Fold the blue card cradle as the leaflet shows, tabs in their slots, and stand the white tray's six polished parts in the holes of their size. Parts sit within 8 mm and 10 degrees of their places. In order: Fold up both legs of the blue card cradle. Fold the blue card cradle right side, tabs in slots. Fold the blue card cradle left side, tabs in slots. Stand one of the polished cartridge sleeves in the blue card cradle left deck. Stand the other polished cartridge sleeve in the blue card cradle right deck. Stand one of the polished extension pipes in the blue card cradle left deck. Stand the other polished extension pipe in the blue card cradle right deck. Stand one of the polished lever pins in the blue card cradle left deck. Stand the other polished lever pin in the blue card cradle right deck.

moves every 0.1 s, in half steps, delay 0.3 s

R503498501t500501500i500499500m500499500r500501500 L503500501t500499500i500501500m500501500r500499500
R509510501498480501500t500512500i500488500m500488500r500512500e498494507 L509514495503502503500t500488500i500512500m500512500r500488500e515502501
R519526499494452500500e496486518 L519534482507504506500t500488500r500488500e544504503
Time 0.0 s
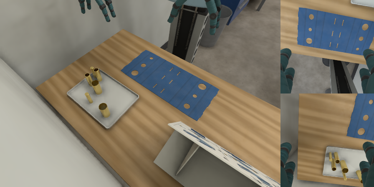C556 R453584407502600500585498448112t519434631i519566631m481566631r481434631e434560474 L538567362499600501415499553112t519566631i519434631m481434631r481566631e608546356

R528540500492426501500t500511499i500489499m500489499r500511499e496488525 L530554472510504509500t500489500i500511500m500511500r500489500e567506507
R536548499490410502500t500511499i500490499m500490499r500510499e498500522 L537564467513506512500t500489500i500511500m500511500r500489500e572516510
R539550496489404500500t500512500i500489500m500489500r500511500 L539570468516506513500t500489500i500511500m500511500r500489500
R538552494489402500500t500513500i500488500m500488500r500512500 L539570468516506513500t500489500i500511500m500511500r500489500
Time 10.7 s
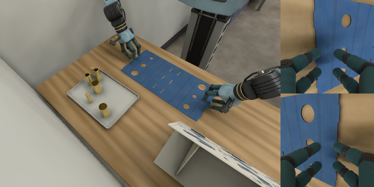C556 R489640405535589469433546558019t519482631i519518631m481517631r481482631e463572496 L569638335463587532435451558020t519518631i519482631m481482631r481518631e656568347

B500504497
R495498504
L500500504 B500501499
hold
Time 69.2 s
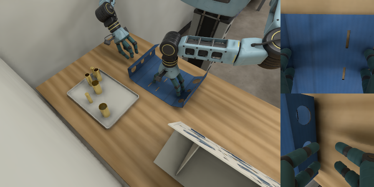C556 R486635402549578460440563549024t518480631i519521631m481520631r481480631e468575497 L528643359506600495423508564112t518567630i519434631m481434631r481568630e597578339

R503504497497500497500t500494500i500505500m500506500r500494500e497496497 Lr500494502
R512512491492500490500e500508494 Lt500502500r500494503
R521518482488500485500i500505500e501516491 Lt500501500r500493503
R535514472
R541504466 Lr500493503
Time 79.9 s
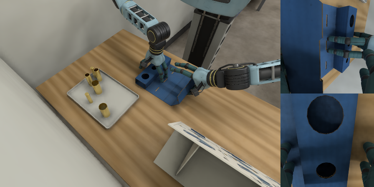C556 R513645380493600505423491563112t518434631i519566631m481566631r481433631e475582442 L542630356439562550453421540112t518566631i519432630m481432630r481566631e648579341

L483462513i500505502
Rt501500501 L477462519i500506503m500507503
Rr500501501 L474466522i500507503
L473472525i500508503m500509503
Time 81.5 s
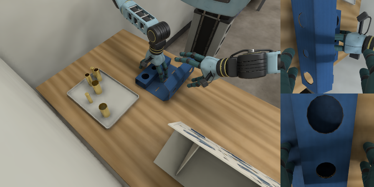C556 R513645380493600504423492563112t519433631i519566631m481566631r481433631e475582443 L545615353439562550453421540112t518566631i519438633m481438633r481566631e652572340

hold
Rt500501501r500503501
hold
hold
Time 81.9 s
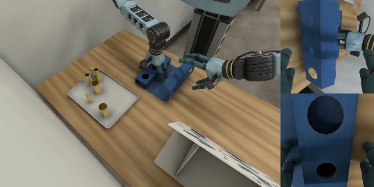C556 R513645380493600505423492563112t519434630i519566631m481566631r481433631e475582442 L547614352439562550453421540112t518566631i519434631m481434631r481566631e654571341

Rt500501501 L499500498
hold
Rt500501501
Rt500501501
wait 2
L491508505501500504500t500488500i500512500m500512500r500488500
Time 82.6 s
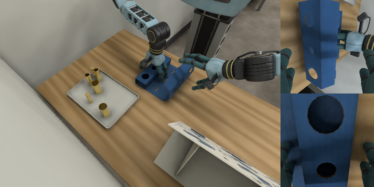C556 R513645380493600504423492563112t519434631i519566631m481566631r481434631e475582442 L547614352439562550453421540112t518566631i519434631m481434631r481566631e654571341

L481516511504502505500m500513500
Rr500503502 L472526521t500490499i500511499m500512500r500489499
L469532524t500490499i500510499m500511500r500490499
L471538526t500489500i500511500m500512500r500489500
L478542521497498499500t500488500i500512500m500511500r500488500
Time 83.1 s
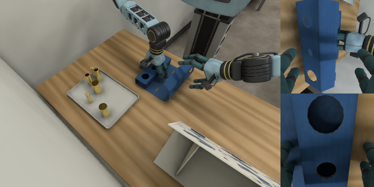C556 R513645380493600504423492563112t519434631i519566631m481566631r481434631e475582442 L545616353438560551455420539095t518555632i519444632m481445631r481556632e653572341

L491546510490498489500t500488500i500512500m500511500r500488500
Rr500504501 L502550499481500477500t500488500i500511500m500511500r500489500
L512550487474500469500t500489500i500512500m500512500r500488500
L519548482471500468500t500495499i500509499m500508499r500492499
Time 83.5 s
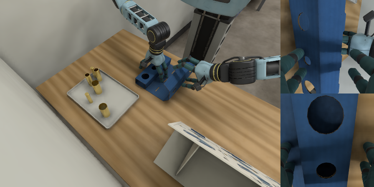C556 R513645380493600504423492563112t519434631i519566631m481566631r481433631e475582442 L541622357439560551455420539070t518542631i519456631m481457631r481544631e649576340

L515534484478498476500t500484496i500526494m500525494r500474494
L509518490t500474491i500539484m500539484r500459484
Li500534486r500465486
R501514502 Lt500494499i500519493m500519493r500485495
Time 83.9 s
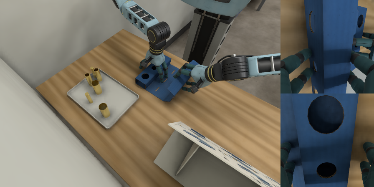C556 R513645380493600504423492563112t519434631i519566631m481566631r481434631e475582442 L543631355450576542443435550047t518532631i519469631m481469631r481533631e645576338

Lt500510504i500502500m500502500r500506503
Lt500517506i500492503m500492503r500516506
Rt499502501 Lt500515504i500488503m500488503r500517504
Lt500508502i500486503m500486503
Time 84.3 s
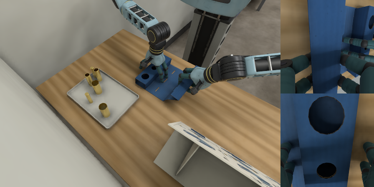C556 R513645380493600504423492563112t519434631i519566631m481566631r481434631e475582443 L544633354453579539440439551011t518513626i519486627m481486627r481511626e644576338

Lm500490502r500507501
Li500494501m500495501
Rr500505502 Li500498500
hold
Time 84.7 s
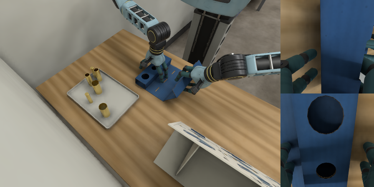C556 R513645380493600504423492564112t519433631i519566631m481566631r481433631e475582442 L543632354452579539440439551039t518529631i519474631m481473630r481528631e644576338

hold
L500500500499500498500t500508500i500493500m500492500r500507500
L502498499499500496500t500511500i500490500m500489500r500510500
L502494499496500495500i500491500r500509500
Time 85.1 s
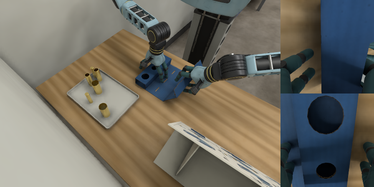C556 R513645380493600504423492564112t518433631i519566631m481566631r481433631e475582442 L543632354452579539440438551043t518529631i519470631m481471631r481530631e644576338

L501488502
L496476506494500496500e488484492
Rt500503500 L489464510493500492500
Rr500506502 L485452512491500488500
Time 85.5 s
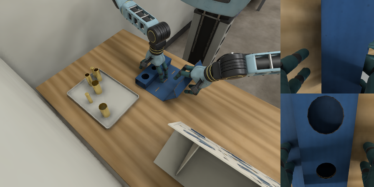C556 R513645380493600504423492564112t518434631i519566631m481566631r481433631e475582442 L544632354454580538439440552061t518539631i519462631m481461631r481538631e644576338

Rt500503501r500506503 L485444512491500488500
L492440507492500490500
L497442503
L509456495503502501500
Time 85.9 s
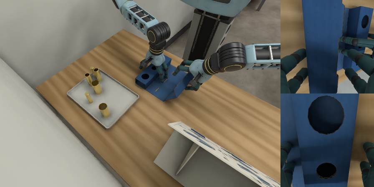C556 R513645380493600504423492564112t519434630i519566631m481566631r481434631e475582442 L542626355458584535436445554063t518540631i519461631m481460631r481540631e642573336

L517476487510502511500
L523498483518502521500
L523514481523500528500
L516516486518500521500
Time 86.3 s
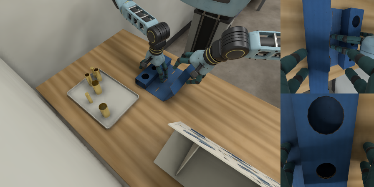C556 R513645380493600504423492564112t519434631i519566631m481566631r481433631e475582442 L542617355460585533435448555064t518540631i519460631m481460631r481540631e640570335

hold
Rr500506502
L501500502501498502500
hold
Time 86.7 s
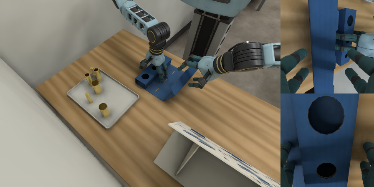C556 R513645380493600505423492564112t519434631i519566631m481566631r481434631e475582442 L545618353449575542443434549064t518540631i519460631m481460631r481540631e648570338

hold
hold
L514500486507502506500
L530500472514502514500
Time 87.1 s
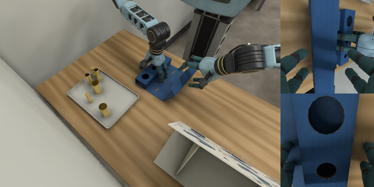C556 R513645380493600504423492564112t519434631i519566631m481566631r481434631e475582442 L546618352448574542444433548064t518540631i519460631m481460631r481540631e649570339

L540508464518502519500
L541518466517500522500
L527518475512500515500
Rt500502501
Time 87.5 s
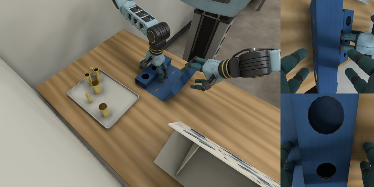C556 R513645380493600504423492564112t519434631i519566631m481566631r481434631e475582442 L549618350445570546447428545064t518540631i519460631m481460631r481540631e652570340

hold
hold
hold
hold
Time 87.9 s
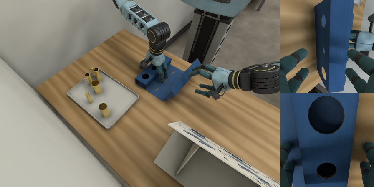C556 R513645380493600504423492564112t519434631i519566631m481566631r481434631e475582442 L553620346440562551454421541064t518540631i519460631m481460631r481540631e656570342

L501506502501500502500t500494500i500506500m500506500r500494500
Rt500501501 L500512500503500503500t500488500i500512500m500512500r500488500
L502514499t500488500i500512500m500512500r500488500
Rr500507501 L502512499t500488500i500512500m500512500r500488500
L489510510t500488500i500512500m500512500r500488500
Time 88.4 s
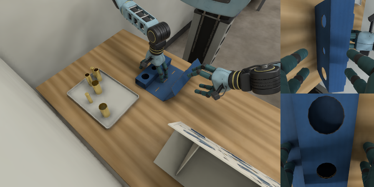C556 R513645380493600504423492564112t519434631i519566631m481566631r481434631e475582442 L553621346439561551454421540058t518537631i519463631m481462631r481537631e656570342

Rr500507502 L473510525t500498499i500505499m500505499r500495499
Rr500506502 L455506540t500488496i500520493m500520493r500480493
L443500549t500498500i500503499m500503499r500496499
L438496553t500487496i500518493m500518493r500482493
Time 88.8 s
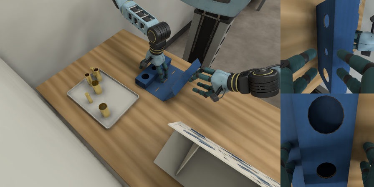C556 R513645380493600504423492564112t519434631i519566631m481566631r481435630e475582442 L552623347439560552455420539028t518521631i519477631m481477631r481523631e656571342

L438494551t500479491i500528485m500528485r500471484
L443496549501498502500t500478489i500530482m500530482r500469481
Rr500505503 L452498543t500491496i500514493m500514493r500483491
Rt500502500 L468498529t500511505i500485507m500487506r500513506
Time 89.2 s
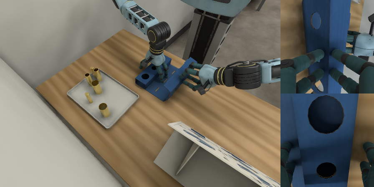C556 R513645380492600504423492564112t519434631i519566631m481566631r481435631e475582442 L543623354439560552455420540005t518512628i519491626m481491626r481510627e651575340

L484500514
R500500500500500500500 L505500496500500500500
Li500488504m500488504r500506502
Li500489504m500489504
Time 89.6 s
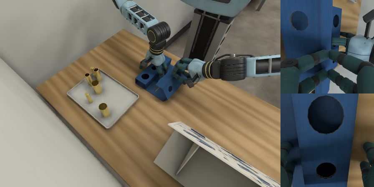C556 R513645380493600504423492564112t519434631i519566631m481566631r481434631e475582442 L535622361438560551455420539006t518514630i519492628m481491627r481512629e644578338

Li500489503m500489504
Rr500503501 Li500490502m500491503
L501502502
Rt500499500r500502501 Li500499500m500496501
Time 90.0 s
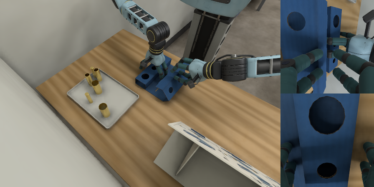C556 R513644380494600503423493564112t519435631i519566631m481566631r481436632e475582443 L536622360438559552455420539017t518518631i519485631m481484630r481518631e645577339

R498504505501500504500 L498502505
R498510507507500508500 L493504509i500502500m500498500
R496514508508500510500r500502500 L490504512501500502500i500504499m500499500
R498516507508500510500
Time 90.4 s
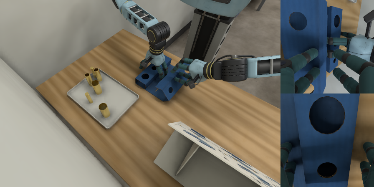C556 R513644380493600504423493564112t519435631i519566631m481566631r481435632e475582443 L537622359438560552455420539024t518518631i519478632m481479632r481518631e645577339

Lm500501500
Lm500502500
Rr500505502 Lm500503499
Rt500503501 Lm500503499
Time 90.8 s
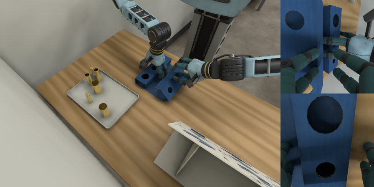C556 R513644380491599505424490564112t519432630i519566631m481566631r481433630e475582442 L535623361438559552455419539021t518518631i519481631m481478632r481518631e644578339

Lm500503499
R500514504t500503502r500506503 Lm500503500
Rt500504502
Rr500507503 L502500499t500508500i500493500m500494500r500508500
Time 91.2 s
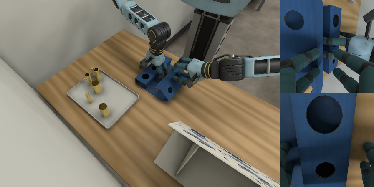C556 R513645380491600505424490564112t519432630i519566631m481566631r481432630e475582442 L535623361438559552455419539020t518518631i519481631m481480631r481518631e644578339

L515498488498500501500i500491500m500491500
Rt500504502r500507503 L529498474497500499500t500507500m500489500
L544496463i500494500m500491500
Rt500505502r500507503 L552496455i500499500
L555500452499500498500m500496500
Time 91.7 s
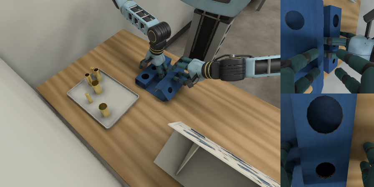C556 R513645380492600505423491564112t519433631i519566631m481566631r481433631e475582442 L536623360438559552455419539030t518523631i519477631m481479631r481523631e645578339

Rr500508503 L555506452497500497500m500501500
L552518455495500491500i500501500m500503500
Rt500505501 L546530464491502488500
L533542473489502487500
